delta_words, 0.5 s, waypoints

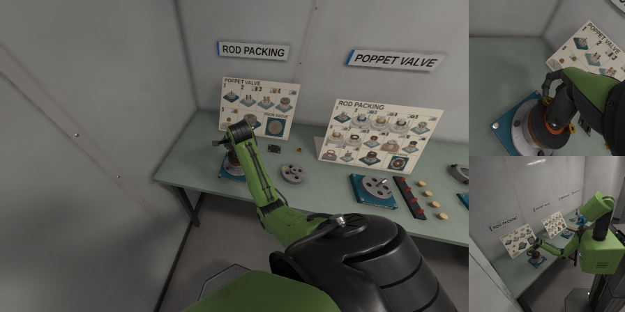R -15 521 490, 0 100 1, -16 -1 99, 1, tips 7 34 106, 27 56 107, 7 45 69, -10 42 62. Base. Head -26 49. Camera 629, 0 75 66, 100 0 0

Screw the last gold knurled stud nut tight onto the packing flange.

R away 1 tipaway 0 close 1t510508496i495494498m500500500r500500499 B500500500
